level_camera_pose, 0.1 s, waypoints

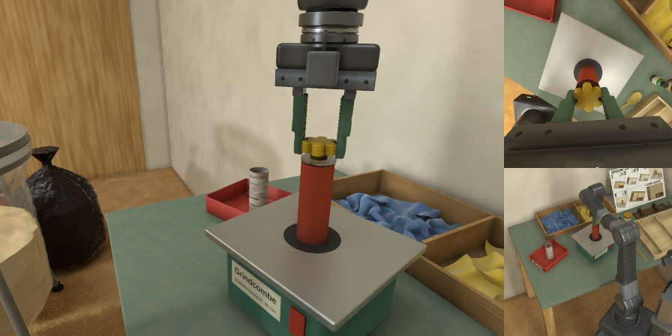R 87 118 398, 0 100 0, 94 0 -33, 41. Camera 377, 0 35 94, 100 -1 0
R522530350500600500594500467041

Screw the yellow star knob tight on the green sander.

R522529350500600500595500467060
